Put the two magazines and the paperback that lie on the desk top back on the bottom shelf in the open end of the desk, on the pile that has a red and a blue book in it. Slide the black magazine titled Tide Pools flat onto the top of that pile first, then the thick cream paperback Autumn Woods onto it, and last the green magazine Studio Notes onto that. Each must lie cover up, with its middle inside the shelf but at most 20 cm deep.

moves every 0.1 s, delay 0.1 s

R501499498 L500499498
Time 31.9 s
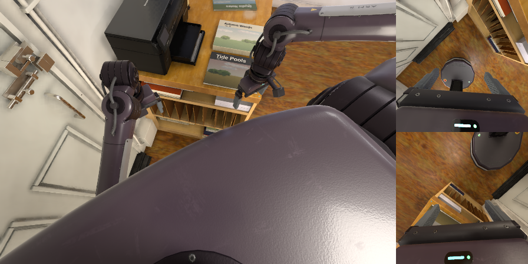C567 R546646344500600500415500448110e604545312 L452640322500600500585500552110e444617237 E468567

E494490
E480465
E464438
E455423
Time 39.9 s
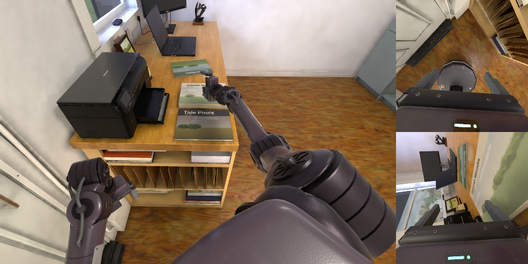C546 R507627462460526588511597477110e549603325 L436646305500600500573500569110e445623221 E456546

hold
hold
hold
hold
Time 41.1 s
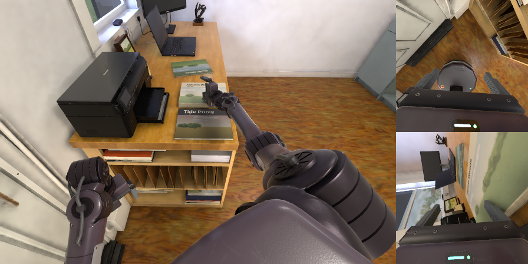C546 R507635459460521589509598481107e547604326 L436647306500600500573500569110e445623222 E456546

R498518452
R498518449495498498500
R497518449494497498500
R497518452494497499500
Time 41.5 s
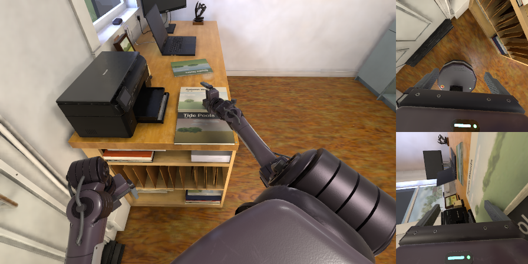C546 R506635443460521589510598481108e558614310 L436647306500600500573500569110e445623222 E456546

R497518460e513511471
R497515468e509508479
R497501478494497499500e510502488
R499487483
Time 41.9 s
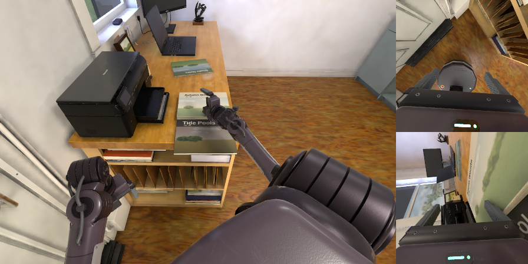C546 R505634431458524587511597478110e563617300 L435647306500600500573500569110e445623221 E456546

R507484474497496500500
R515488461501495501500
R518498453502494501500 L500499497
R518501451502494501500
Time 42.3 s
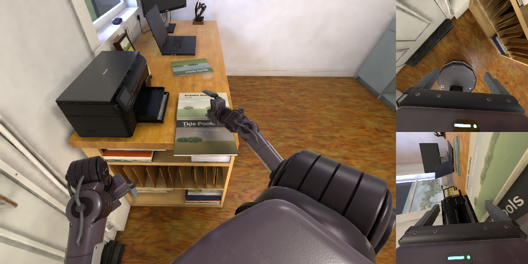C546 R511631417452523585511597480110e573616288 L435646306500600500573500569110e445623221 E456546

R518502451502494502500
R518503451502494502500e517492456
R518503451502494502500e514490456
R518502451503494502500
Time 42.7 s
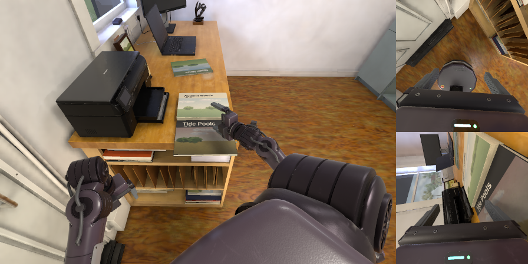C546 R518633396445520581510598483110e581612268 L435647306500600500573500569110e445623221 E456546

R519502450503494502500
R519502450503494502500
R518502451502493501500
R518502452502493501466
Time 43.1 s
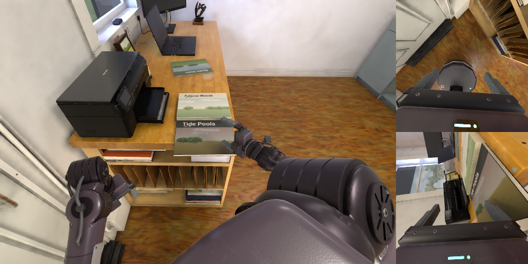C546 R526634375437516576510599487110e586603249 L435647306500600500573500569110e445623222 E456546

R517506454503494502500
R515512459504495503500e493490472
R510525470504497504500e485505484
R505536481505498505500e487513498
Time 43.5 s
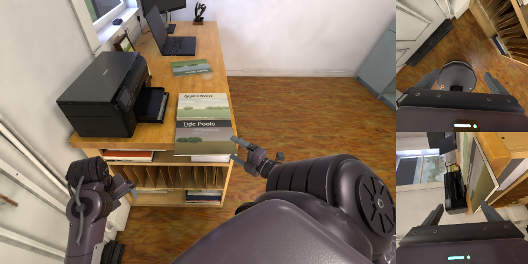C546 R532640358432510572507600493076e584599238 L435647306500600500573500569110e445623222 E456546

R501544488506499505500
R500544492505500505500
R500527495503500503500
hold
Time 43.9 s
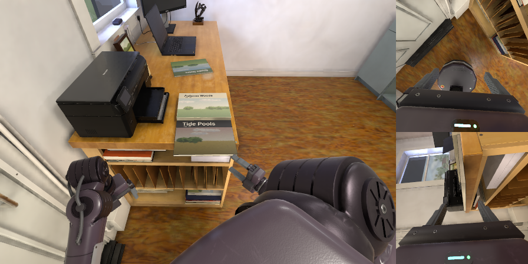C546 R533657354431500572500600500076e581605242 L435647306500600500573500569110e445623222 E456546

hold
hold
hold
hold
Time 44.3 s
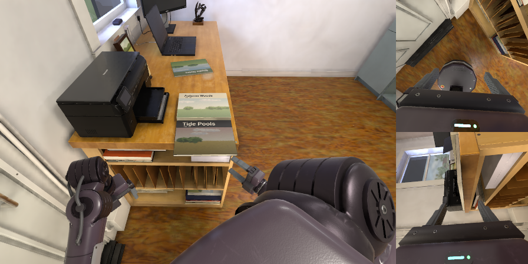C546 R533657354431500572500600500076e581605242 L435647306500600500573500569110e445623222 E456546

R500500500
R500501501
hold
hold
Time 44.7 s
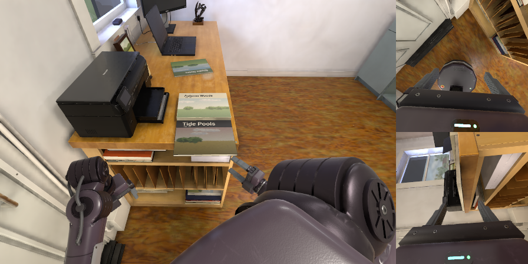C546 R533657355431500572500600500076e581605243 L435647306500600500573500569110e445623222 E456546

hold
R499498510500499500462
R499498522
R499498527500499500500
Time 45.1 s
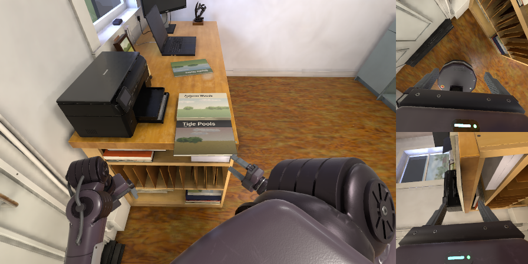C546 R532657361430500571500600500076e581607247 L435647306500600500573500569110e445623222 E456546

R499499526500499500500
R499498526500499500500
R499497523500499500500
R500498514
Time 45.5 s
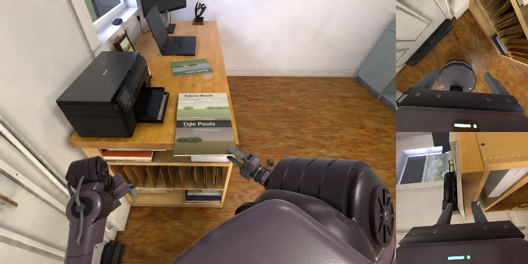C546 R532657371429500570500600500038e582610257 L435647306500600500573500569110e445623222 E456546

hold
hold
R500499498500500500462
hold
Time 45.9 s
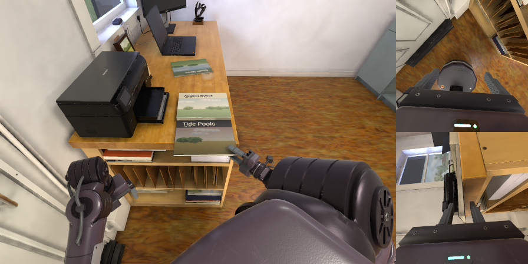C546 R532657373429500570500600500038e582610258 L435647306500600500573500569110e445623222 E456546

hold
hold
hold
hold
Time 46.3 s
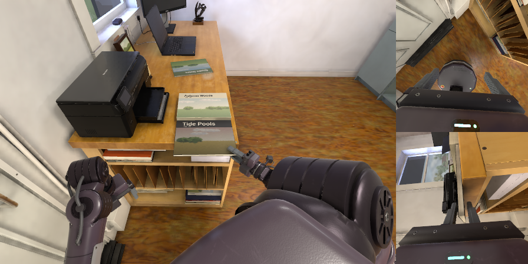C546 R532657373428500570500600500012e582610258 L435647306500600500573500569110e445623222 E456546

hold
hold
hold
hold
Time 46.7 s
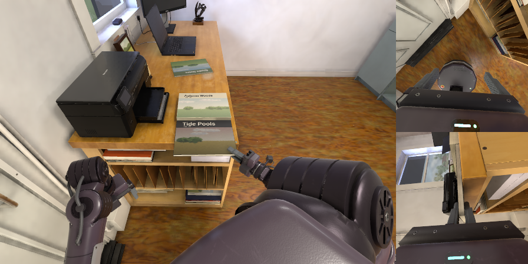C546 R532657373428500570500600500012e582610258 L435647306500600500573500569110e445623222 E456546

hold
hold
R500499498
hold
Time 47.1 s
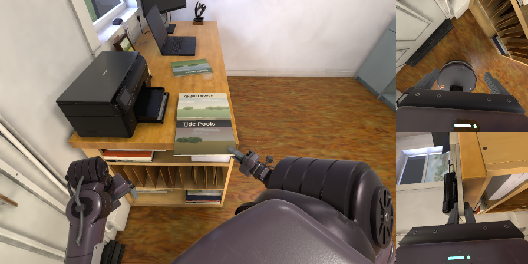C546 R532657373428500570500600500012e582610258 L435647306500600500573500569110e445623222 E456546

hold
R498489497
R496478497
R495470498
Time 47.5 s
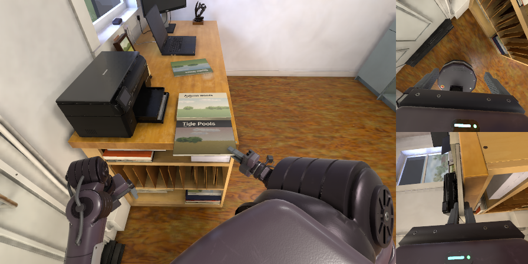C546 R531653372429504570502600497012e583609255 L435647306500600500573500569110e445623221 E456546

R494470498
R497479498
hold
R500495499
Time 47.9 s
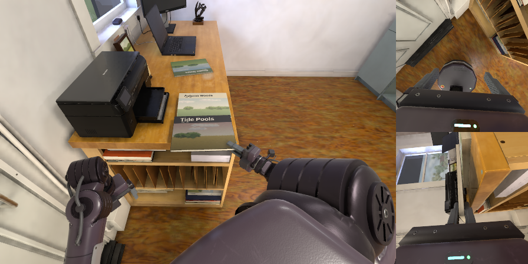C546 R530646372429504570502600497012e584607253 L435647306500600500573500569110e445623221 E456546

hold
R498493501
R494479512502504502500
R490463524500509500500
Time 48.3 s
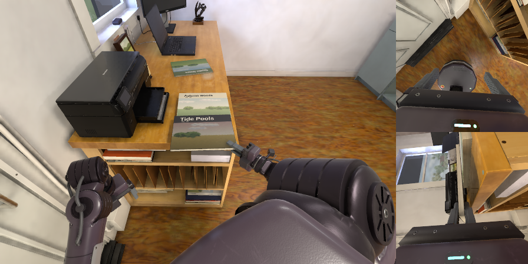C546 R529643374431505572504600496012e583608253 L435647306500600500573500569110e444623221 E456546

R491456531500510501500e486514506
R493459534500509504500e487515516
R498463539499509505500e489514525
R502466542498509505500e491513531
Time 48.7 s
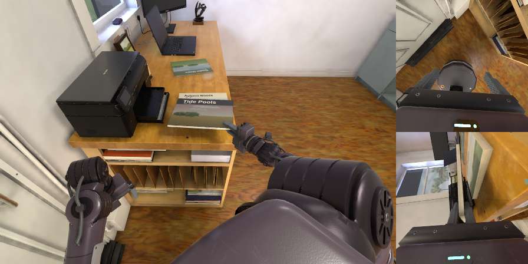C546 R527627390443511582504599489012e579613258 L435647306500600500573500569110e445623221 E456546

R504468543498509506500
R504468544498510506500
R504468544498510506500
R504468544498509506500
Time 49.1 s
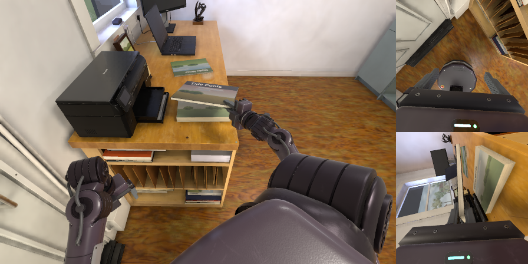C546 R529615410456516589496598480012e577616275 L435647305500600500573500569110e445623221 E456546

R505469544498509506500
R505468544498509506500
R504468543498509505500
R504467543498509505500
